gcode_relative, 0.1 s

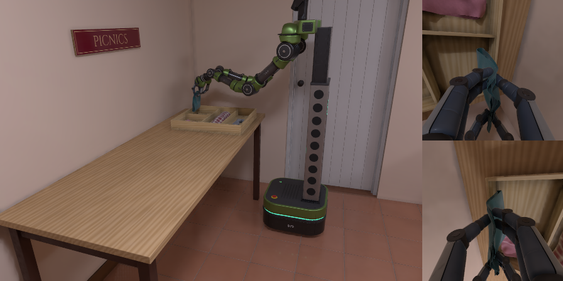R 828 -66 206, 41 7 -91, -91 -4 -41, 0, tips 0 -10 146, 12 7 148, -12 6 148. L 827 54 208, 42 -6 -91, 91 -1 42, 0, tips 0 6 146, 12 -7 148, -12 -7 148. Base. Camera -236 2348 726, 36 -87 -34, -93 -37 -3

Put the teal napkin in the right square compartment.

T1 G91 G1 X5.0 Y-0.3 Z-7.7
T2 G91 G1 X4.6 Y0.1 Z-7.6
